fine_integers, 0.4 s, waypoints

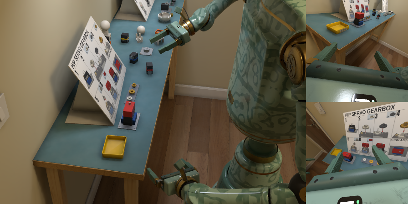R 375 -313 252, 87 31 -38, 32 -95 -3, 84. L 366 149 52, 35 -89 -29, -93 -36 -4, 110. Base. Camera 480 1037 982, -6 -80 -60, -100 5 2
37483,-31329,25210,-24199,-3633,-16188,8400,36612,14914,5162,17178,-12124,13110,11000,0,0,0

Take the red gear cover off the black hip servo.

43605,-23206,19318,-27920,-516,-12103,8400,36566,14910,5159,17167,-12127,13117,11000,1,-4,-1
